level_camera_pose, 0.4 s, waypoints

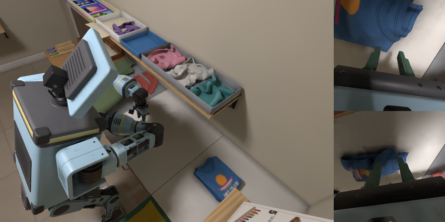R -251 999 700, 36 88 31, -64 0 77, 40. L -137 992 797, -4 100 -3, -64 0 77, 40. Base. Camera 1831, 3 75 66, 100 -3 0
R437750425536588531436500577040 L466748449496600497436500577040 B500500500

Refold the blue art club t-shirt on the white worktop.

R437751425536588531436500576040 L466750449496600497436500577040
